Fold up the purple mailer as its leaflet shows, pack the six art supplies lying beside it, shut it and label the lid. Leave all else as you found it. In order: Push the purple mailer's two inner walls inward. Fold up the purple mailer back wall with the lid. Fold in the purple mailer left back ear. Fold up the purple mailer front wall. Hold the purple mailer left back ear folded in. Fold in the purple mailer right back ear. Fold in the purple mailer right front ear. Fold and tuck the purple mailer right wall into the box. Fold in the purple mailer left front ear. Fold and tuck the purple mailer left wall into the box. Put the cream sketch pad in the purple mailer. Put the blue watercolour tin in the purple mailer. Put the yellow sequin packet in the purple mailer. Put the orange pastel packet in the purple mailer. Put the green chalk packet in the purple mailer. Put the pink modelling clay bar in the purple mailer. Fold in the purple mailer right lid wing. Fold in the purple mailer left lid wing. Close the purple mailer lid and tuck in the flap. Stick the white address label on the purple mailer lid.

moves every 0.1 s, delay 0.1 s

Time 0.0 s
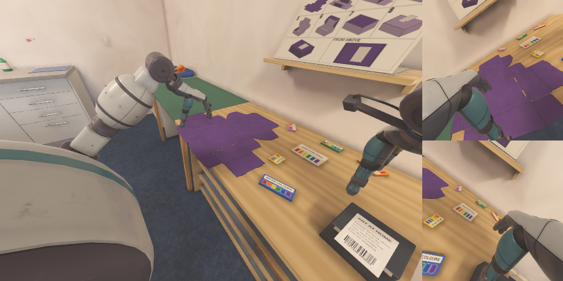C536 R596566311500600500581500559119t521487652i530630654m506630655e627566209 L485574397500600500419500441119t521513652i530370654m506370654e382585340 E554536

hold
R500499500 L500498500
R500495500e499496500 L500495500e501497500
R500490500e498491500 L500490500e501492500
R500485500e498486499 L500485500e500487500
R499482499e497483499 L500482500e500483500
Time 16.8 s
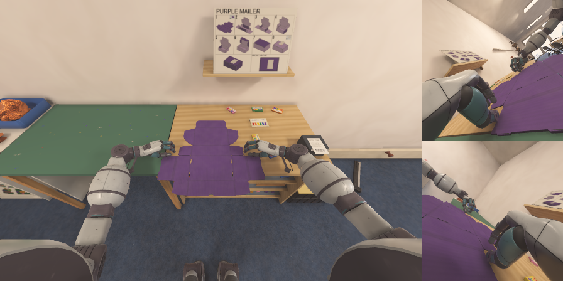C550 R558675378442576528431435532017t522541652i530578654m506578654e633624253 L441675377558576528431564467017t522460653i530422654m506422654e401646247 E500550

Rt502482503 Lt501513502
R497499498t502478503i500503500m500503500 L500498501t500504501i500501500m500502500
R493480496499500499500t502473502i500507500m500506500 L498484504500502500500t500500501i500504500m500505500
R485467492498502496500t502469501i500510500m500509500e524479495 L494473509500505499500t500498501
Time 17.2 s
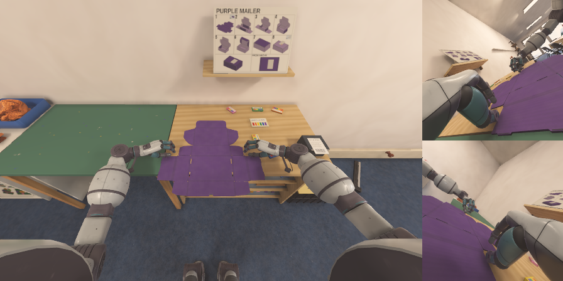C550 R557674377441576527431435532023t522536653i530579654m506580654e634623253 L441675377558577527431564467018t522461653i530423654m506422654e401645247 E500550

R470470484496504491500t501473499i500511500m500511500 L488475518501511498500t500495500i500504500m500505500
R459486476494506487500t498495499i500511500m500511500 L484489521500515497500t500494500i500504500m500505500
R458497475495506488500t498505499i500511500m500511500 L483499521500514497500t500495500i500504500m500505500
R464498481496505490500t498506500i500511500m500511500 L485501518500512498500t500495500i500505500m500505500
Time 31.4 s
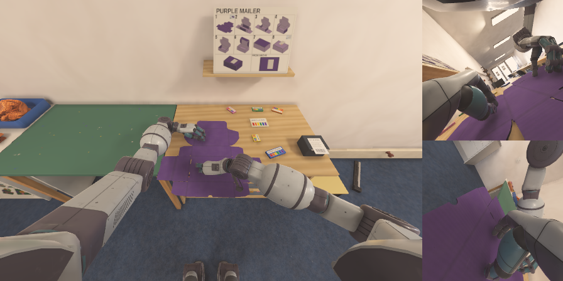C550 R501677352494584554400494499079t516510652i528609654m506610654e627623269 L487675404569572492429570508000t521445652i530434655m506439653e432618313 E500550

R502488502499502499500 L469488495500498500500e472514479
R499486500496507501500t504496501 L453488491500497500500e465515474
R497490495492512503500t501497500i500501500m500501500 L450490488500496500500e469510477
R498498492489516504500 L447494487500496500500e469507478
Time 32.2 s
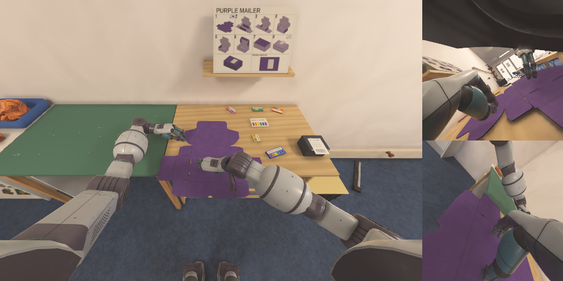C550 R501672348501594535406489531085t521505653i530611655m506611654e621631261 L451668397569572499428569502000t521445652i530434655m506439653e408625296 E500550

R499501493489516504500 L447496487500496500500
R499500493489516504500 L448496488500496500500
R500500494490516504500 L452496490499497500500
R500506494491515503500 L470499494
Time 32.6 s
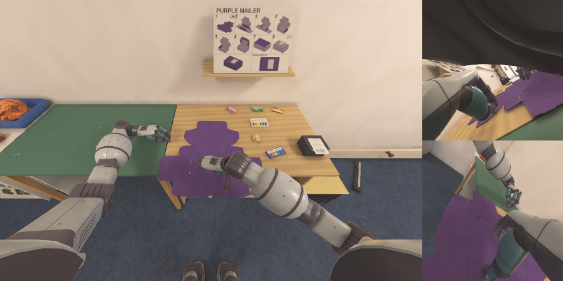C550 R501672345502597522414490550085t521505653i530611655m506611654e616635258 L432666393569572503428569498000t521445652i530434655m506439653e400625291 E500550

R500512495492513502500 L489501498
R501512497495508501500 L500502500500500500500
R501509498499503501500 L501501500
R501506497506500503500
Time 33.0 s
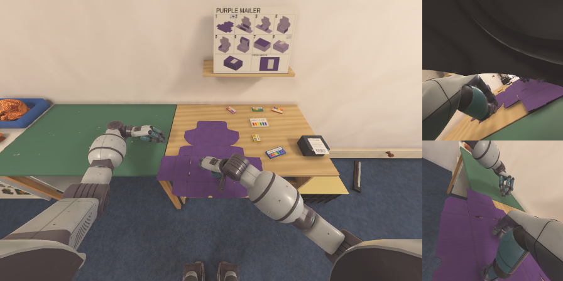C550 R501676343501599513423492564085t521505653i530611655m506611654e611640253 L427666392569572504428569497000t521445652i530434655m506439653e397624290 E500550

R501504494512498505500
R502504492515498506500t501500501
R502504492515498507500
R501504493515497507500
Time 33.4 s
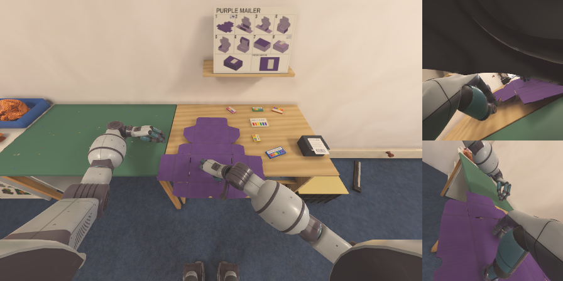C550 R501677342495596527423478560086t520505653i530611655m506611654e614640245 L427666392569572503428569497000t521445652i530434655m506439653e397624290 E500550

R501504494516496507500t502499500
R501505494516496507500
R501505494515495507500
R501504496
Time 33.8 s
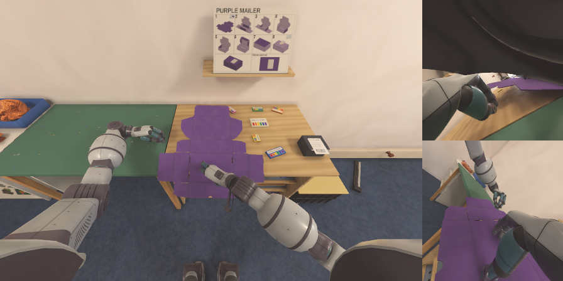C550 R501677340485588546423460550087t521504653i530611655m506611654e618639233 L427666392569572503428569497000t521445652i530434655m506439653e397624290 E500550

Rt502501500
R500502501501500501500
hold
hold
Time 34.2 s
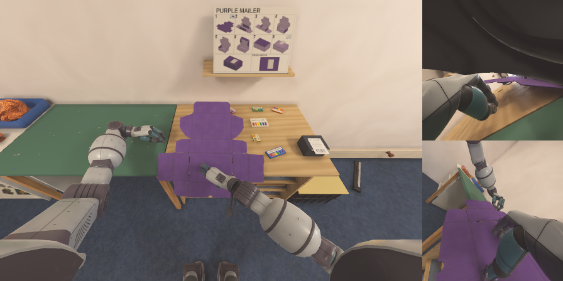C550 R501677340481585550423456546087t521504653i530611655m506611654e620638229 L427666392569572503428569497000t521445652i530434655m506439653e397624290 E500550

hold
hold
Rt501502500 L500501499
L500501498
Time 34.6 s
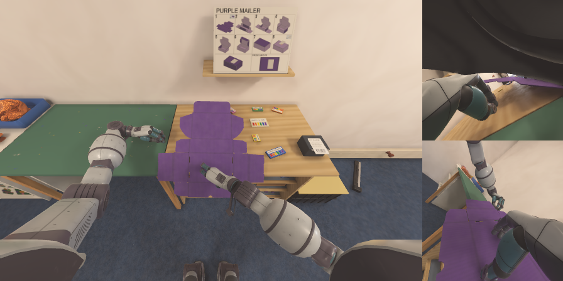C550 R501677340481584550423456546087t521504653i530611655m506611654e620638229 L427666392569572503428569497000t521445652i530434655m506439653e397624290 E500550

hold
hold
hold
hold
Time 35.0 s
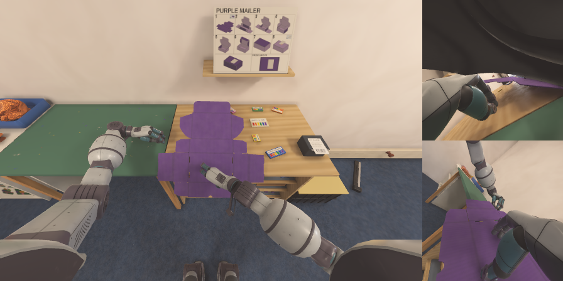C550 R501678340481584550423456546086t522504653i530611655m506611654e620638229 L427666391569572503428569497000t521445652i530434655m506439653e397624290 E500550

Rt501502501
hold
hold
hold
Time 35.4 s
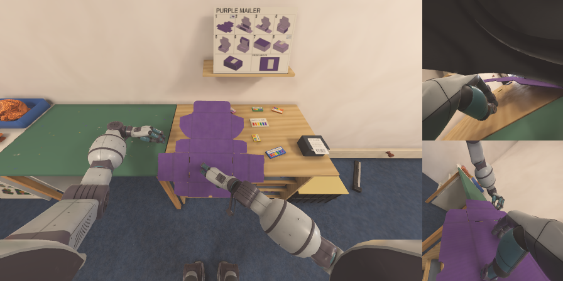C550 R501678340481584550423456546086t522504654i530611655m506611654e620638229 L427666391569572503428569497000t521445652i530434655m506439653e397624290 E500550

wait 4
Rt500502500
hold
Rt500502499
hold
hold
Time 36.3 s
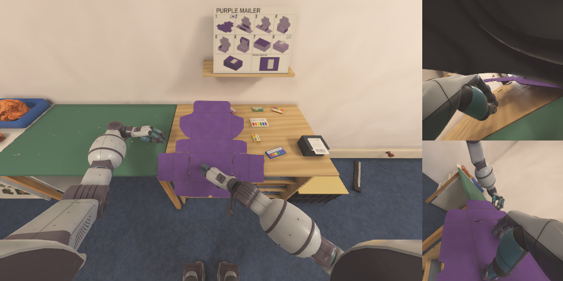C550 R501678340481585550423456546086t522505653i530611655m506611654e620638229 L427666391569572503428569497000t521445652i530434655m506439653e397624290 E500550

hold
hold
hold
Rt500502501
hold
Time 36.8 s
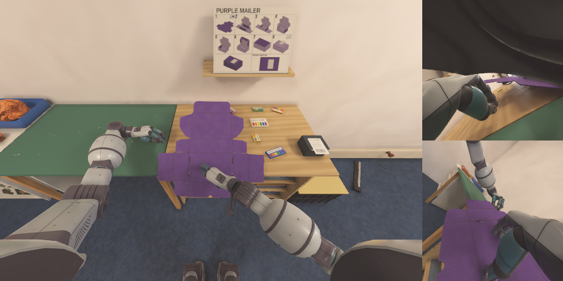C550 R501678340481585550423456546086t522504653i530611655m506611654e620638229 L427666391569572503428569497000t521445652i530434655m506439653e397624290 E500550

hold
L517508507500502500500
L534515513499503500500
L547519518499505500500
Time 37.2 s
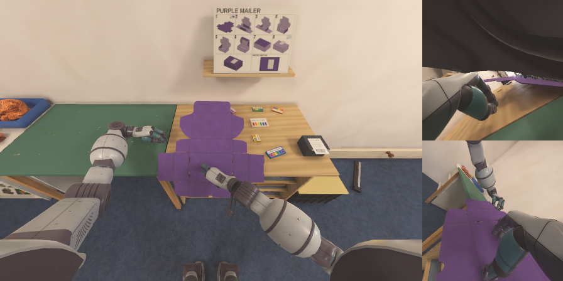C550 R501677340481584550423456546086t521504653i530611655m506611654e620638229 L431668393570572502428570498000t521445652i530434655m506439653e398624291 E500550

L547518518499504500500
L548513516500504500500
L548510511500504501500
L549505508501504501500
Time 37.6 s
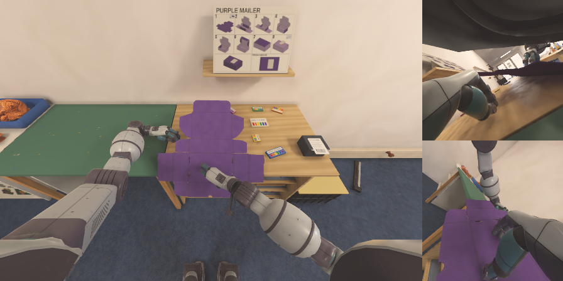C550 R501678339481585550423456546086t522505653i530611655m506611654e619638228 L450674399570571497429570502000t521445652i530434655m506439653e410621302 E500550

L551504506500503501500
L552502505500503500500e523501508
R500500501500500500500 L552501505500504500500
R498500503496503496500 L551500504500504500500
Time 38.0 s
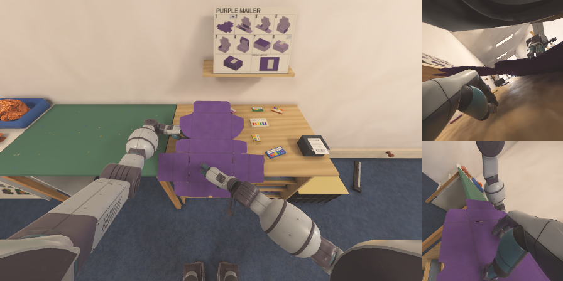C550 R501678340481585550423456546086t522505653i530611655m506611654e619638229 L470676401569572494428570506000t521445652i530434655m506439653e421621307 E500550

R497500505491506491500t499500500i500501500m500501500 L548501503500503500500
R496498505490506488500 L531501502
R497496504490504486500
R497496505491503485500t500499500
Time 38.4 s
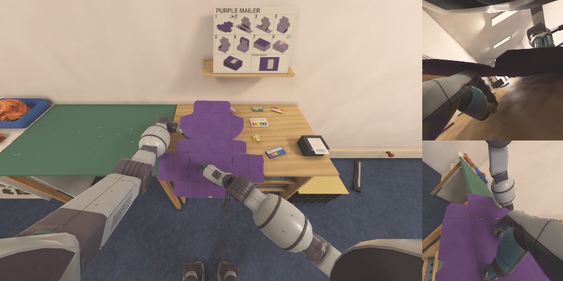C550 R501677341495591542422470555086t521505654i530612655m506611654e614642232 L486676402569572491429569508000t521445652i530434655m506439653e430620311 E500550

R496497505491502485500m500501501 L499500500
R497498506493499486500
R499499507495494486500m499503502
R500501508496492486500
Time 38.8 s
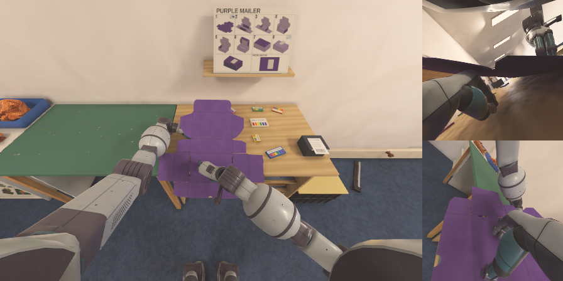C550 R500675342512593534418490557085t521505654i530611655m506609654e607644244 L486676402569572491429570508000t521445652i530434655m506439653e430620311 E500550

R500502510497491486500i500499500m500500501
R500505511499488488500t500501500m500499500
R501508512501485489500t500510500i499493500m500496499
R503510512502484490500t501521499i499488500m500492498
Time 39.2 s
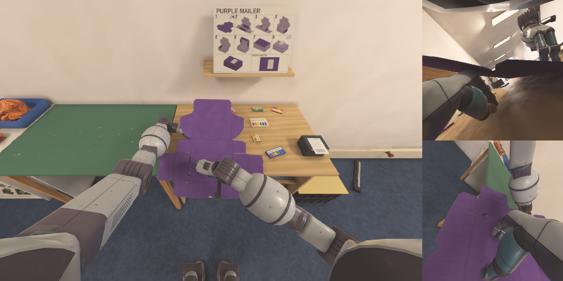C550 R499673345520591536410503543083t521505654i530608654m506610655e607641257 L486676402569572491429570508000t521445652i530434655m506439653e431620311 E500550

R504511513502484491500t501523499i500487500m500492499
R505512513503483494500t501511500i500492501m500497500
R508514512503483497500t500492501i500501501m500504501
R509515511504483499500t499480501i500508501m500508501
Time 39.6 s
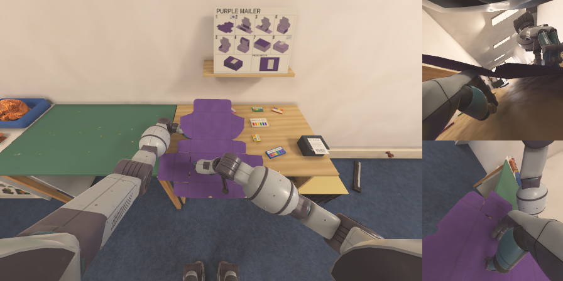C550 R498673348514588546402506519055t522526653i529601654m506602654e613635265 L486676402569572491429570508000t521445652i530434655m506439653e431620311 E500550

R509516512504484500500i501510500
R508520511504490504500t499489499i501510500
R507523510503496507500t500496499i502510500
R504522507502500504500i501510501
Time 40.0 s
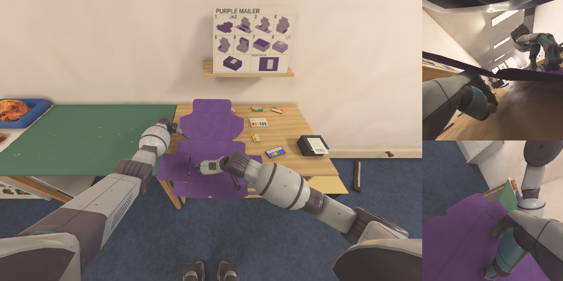C550 R499675351497585552400497499081t520508653i529608654m506610655e623627268 L486676403569572491429570508000t521445652i530434655m506439653e430620311 E500550

hold
Rt505498501
Ri502503500
R501512504t507498501
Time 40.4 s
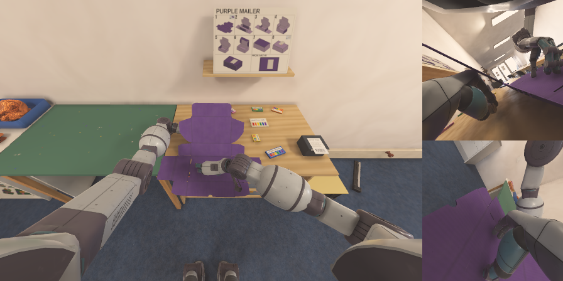C550 R500677352495584554400494499084t517507653i528612655m506610655e624627266 L486676403569572491429570508000t521445652i530434655m506439653e430620311 E500550

Ri503502500
R502512504499500500500t506500501i502503500
Rt504505500i501498500m500498499
Rt504510500i501495500m500496499
Rt504513500i501492500
Rt505510500
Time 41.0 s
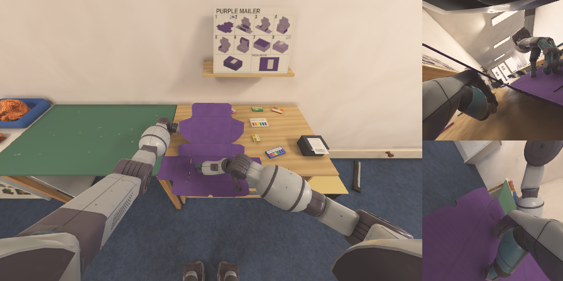C550 R500677352495584553400494500082t517508653i528613654m506607654e624627266 L486676402569572491429570508000t521445652i530434655m506439653e430620311 E500550

Rt505506501i501493501m500501501
Rt506501501
Rt505500501i501495501m500502501
Rt506499500
Rt506499501i501497500m500501500
Rt506498501m500501500
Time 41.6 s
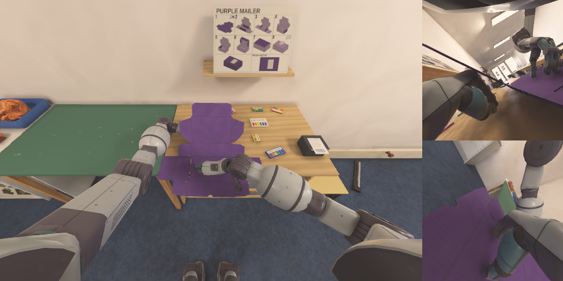C550 R500677352494584553400494499080t516510653i528611655m506608655e625626266 L486676402569572491429570508000t521445652i530434655m506439653e430620311 E500550

hold
hold
Rt505497500
hold
hold
Ri502498501m500501500
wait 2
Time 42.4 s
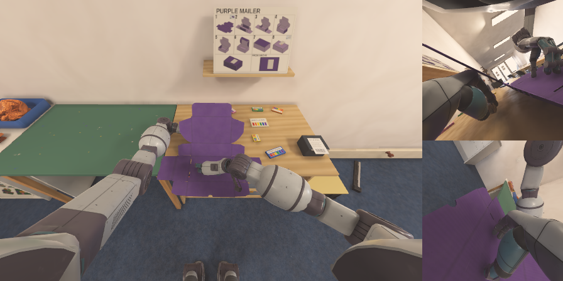C550 R500677352494584553400494499080t516509653i528611654m506609655e624626266 L486676403569572491429570508000t521445652i530434655m506439653e430620311 E500550

Ri501498500
hold
hold
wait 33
L509497489501503502500
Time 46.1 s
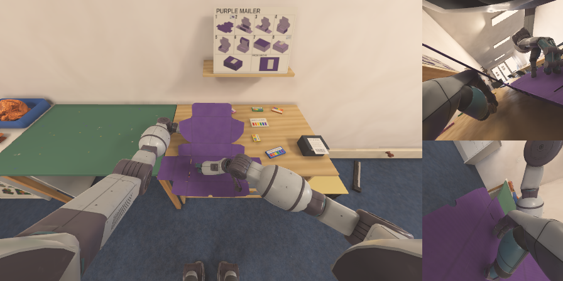C550 R500677352494584554400494499081t516509653i528612654m506610655e624626266 L486676403569572491429570508000t521445652i530434655m506439653e430620311 E500550

L518492476501505503500
L523490467501507504500
L521490469501506504500e488521473
L514487476502507504500e482510483
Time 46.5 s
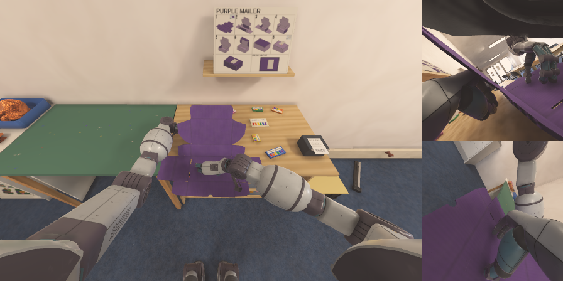C550 R500677352494584554400494499081t516509653i528611654m506610655e625627266 L492672393565575487426566514000t521445652i530434655m506439653e429628303 E500550

L506484481501507504500e481504490
L501483483501507504500e486502493
L501486482501506505500
L500489481501502505500
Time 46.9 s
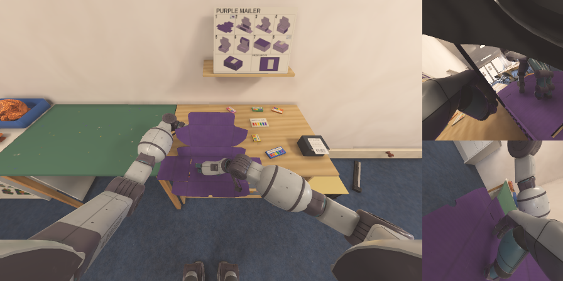C550 R500677351494584553400494499081t516509653i528611654m506610655e625627266 L495666384558580483424561523000t521445652i530434655m506439653e423630297 E500550

L500493479501498504500
L499497476501494504500
L500499478501493503500
L499501500499500499500t505472486i499521490
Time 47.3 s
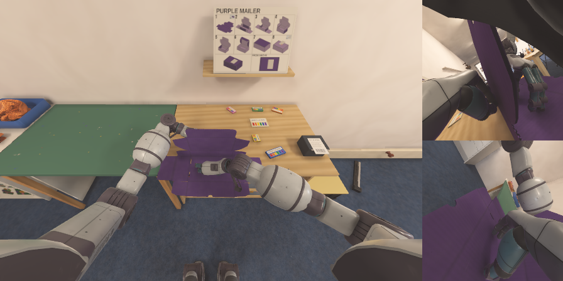C550 R500677352494584553400494499081t516509653i528611654m506610655e625627266 L494663374553584488418554520000t521445652i530434655m506439653e415636285 E500550

L499504525498508495500
L500513543497505492500i499522490
L497525542496496491500
L481524526494490494500
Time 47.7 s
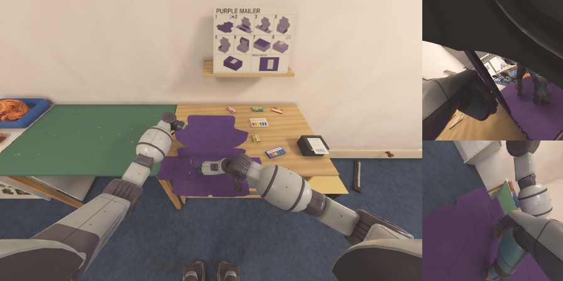C550 R500677351494584553400494499081t516510653i528612654m506610655e624627266 L494667385560578483425563520000t521445652i531435655m506439652e423630297 E500550

L463514511492490497500
L452508503490490499500
L452509502489491498500
L454509502488491498500
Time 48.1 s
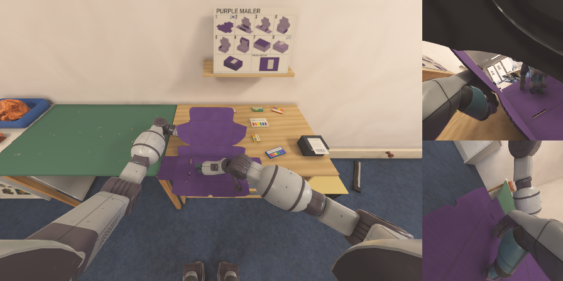C550 R500677352494584554400494499081t516509653i528611654m506610655e625627266 L481671388565574482425566504000t521444652i531435654m506439652e420630297 E500550

L455510502488491498500
L454510501488491499500
L455509500489492499500e479495495
L465506488493495499500
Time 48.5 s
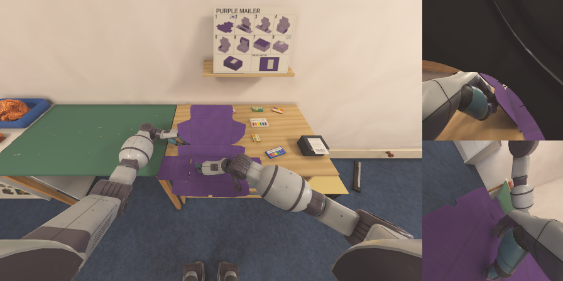C550 R500677352494584554400494499081t516509653i528612654m506610655e624627266 L462674388569569478428567484000t521444652i531435654m506439652e413629295 E500550

L478502475498498500500
L492495465503500500500
L502487465508500500500
L512485467513500499500
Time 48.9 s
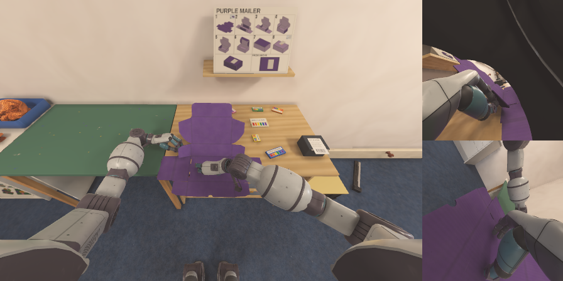C550 R500677352494584554400494499081t516509653i528612654m506610655e625626266 L455672376570569481428568482000t521445652i531435654m506439652e402635278 E500550

L520487471517501499500
L528490477518501499500
L533493484516501499500
L537498492509500499500
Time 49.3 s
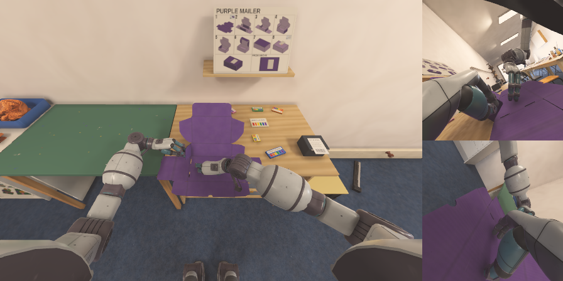C550 R500677352494584554400494499081t516509653i528612654m506610655e625626266 L463667368570572496428570497000t521445652i531435654m506439652e401640266 E500550

L538502501e515507498
L537507511500500499500
L530509517
L510504506
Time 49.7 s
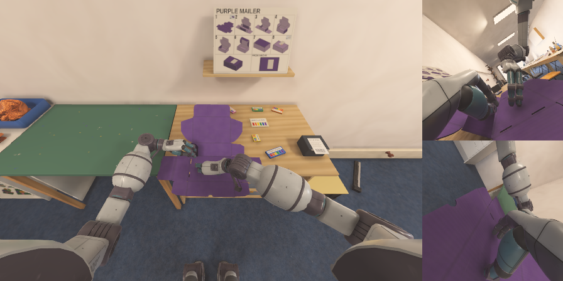C550 R500677352494584554400494499081t516509653i528612654m506610655e624627266 L479669369570571499429570501000t521445652i531435654m506440652e410644266 E500550

L486495493
L469492488
L467495493
L478499498
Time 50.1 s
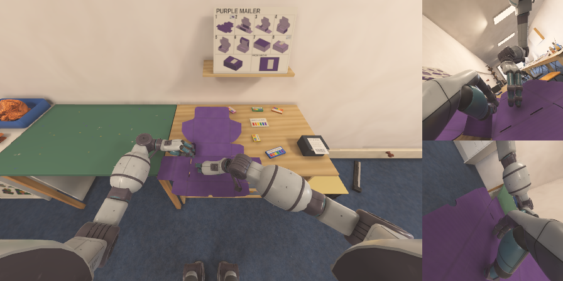C550 R500677352494584554400494499081t516509653i528612654m506610655e625627267 L472667367570571500429570501000t521445652i531435654m506440652e406644263 E500550

hold
hold
hold
hold
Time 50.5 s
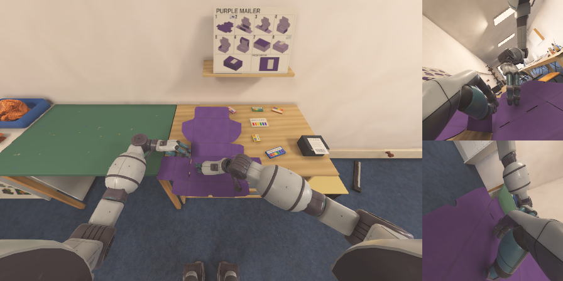C550 R500677352494584554400494499081t516509653i528612654m506610655e624626266 L468666366570571500429570501000t521445652i531435654m506440652e403643262 E500550

hold
hold
L500502503
hold
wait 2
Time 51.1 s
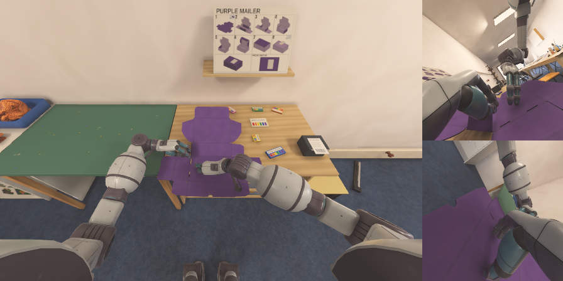C550 R500677352494584554400494499081t516509653i528612654m506610655e624626266 L468666366570571500429570501000t521445652i531435654m506440652e404643262 E500550

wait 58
R502501506495501499500 L482502489
R503492510490501499500t506497501i502498501m500501500 L464503476500499500500
R502490513485500499500t505496501i501499501 L454504465499497499500
R501493512482500499500 L460503458499497499500
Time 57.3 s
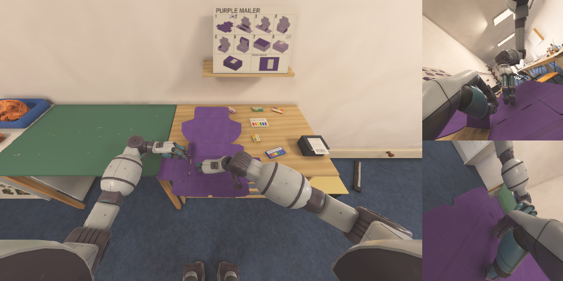C550 R500676352495587548400495500082t520508653i529610655m506610655e624625269 L461667361570571500429570501000t521445652i531435654m506440652e399642256 E500550

R501499510480500499500t500499500 L476504449499496498500
R502502511479500499500 L492504443500495497500
R502502512479500500500 L503504440500494496500e497503430
R501502513480500500500 L506504441500494496500
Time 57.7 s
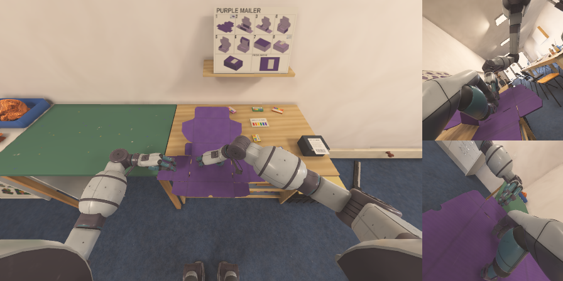C550 R501675356497597525400496501085t521505654i529611655m506610655e621620281 L451668343572570504430572496000t521445652i531435654m506440652e393643234 E500550

R501502512480500499500 L507503441500495496500
R500504510481500499500 L510504441500495496500
R500507508486500499500 L513507444500494496500
R500511505 L519512448500494496500
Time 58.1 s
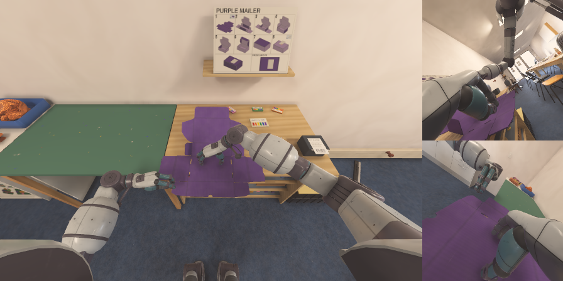C550 R502675360497600498400497502085t521505653i529611655m506610655e614618292 L454668320574566511434575491000t521445652i531435654m506440652e394643206 E500550

R500514502498500500500 L529520458500494495500
R501517499499500500500i500502500 L538528468501494494500
R502518499t499506500i500498500m500499500 L542534479501493494500
Rt500512500i500495500m500498500 L542536486501494495500
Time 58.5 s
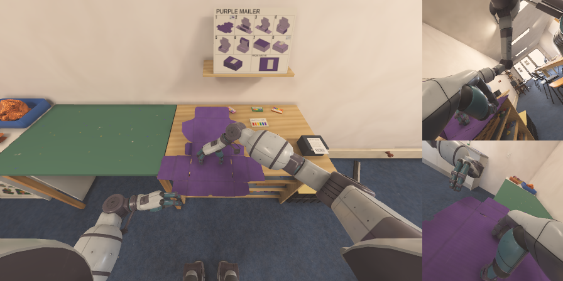C550 R501677363498600492400498502086t522504653i529611655m506610654e611618296 L464675304577561519440579486000t521445652i531435654m506440652e407643187 E500550

Rt500514501i500493500m500497501 L538541494500496497500
Rt500512501i500496500m500497501 L533547501
Rt500509501i500499500m500497501 L528550507e517512518
Rt500506500i500502500m500498501 L527549511e502510525
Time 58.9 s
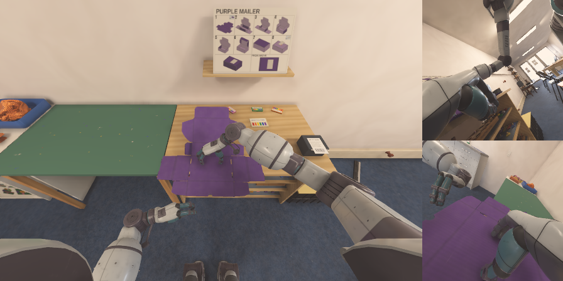C550 R501677363498600493400499502083t522505653i529606655m506611653e611618296 L479692299578557524445582483000t521445652i531435654m506440652e422646183 E500550

Rt499505500i500503500 L528541522e501511533
Rt499504500 L529529535e500512541
Rt499504500i500502499m500499501 L531515545e500512546
Rt499503500i500502499 L527504545e500510542
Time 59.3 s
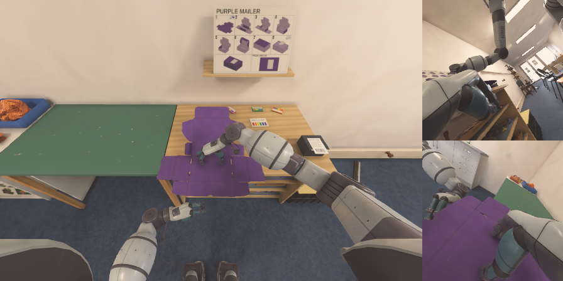C550 R501677363498600493400499502085t522504653i529608655m506610653e611618295 L492708307579557524446582484000t521444652i532435654m506440652e425651196 E500550

Ri500502500 L517481532e499504520
Rm499500502 L507464514e493498497
Rt499503501 L501454501e487494485
L501453500e487494486
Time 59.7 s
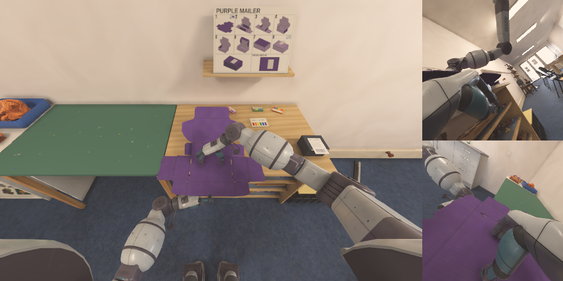C550 R501677362498600493400499502086t523504653i530610655m507610653e611618295 L499703318578558523445582483000t521444652i532435654m506440652e423653204 E500550

L500452503e487494489
L498455504e485495492
L496458506499499504500e481494495
L495461507497498507500e474492498
